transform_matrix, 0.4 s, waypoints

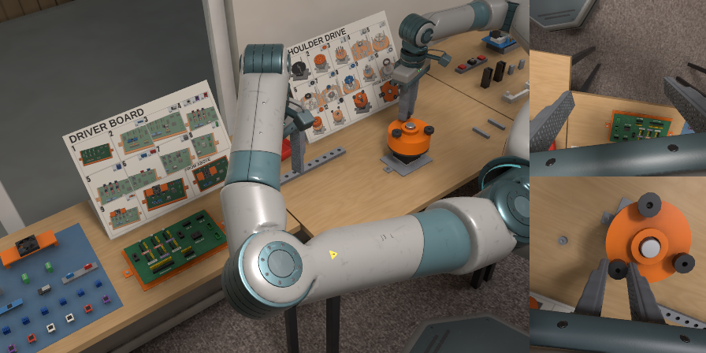R 489 -272 135, 1 -1 -100, 3 100 -1, 27. L 447 365 358, 0 0 -100, 0 100 0, 128. Base. Camera -48 922 1046, 51 -55 -66, -77 -63 -8
right matrix: -0.999 0.032 0.010 0.489 0.032 0.999 -0.007 -0.272 -0.011 -0.007 -1.000 0.135; gripper: 0.027
left matrix: -1.000 -0.001 -0.002 0.447 -0.001 1.000 0.000 0.365 0.002 0.000 -1.000 0.358; gripper: 0.128
base: 0.000 0.000 0.000

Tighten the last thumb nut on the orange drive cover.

right matrix: -0.436 0.900 0.010 0.487 0.900 0.436 -0.001 -0.273 -0.006 0.008 -1.000 0.136; gripper: 0.019
left matrix: -1.000 -0.001 -0.002 0.447 -0.001 1.000 0.000 0.364 0.002 0.000 -1.000 0.358
base: 0.000 0.000 0.001
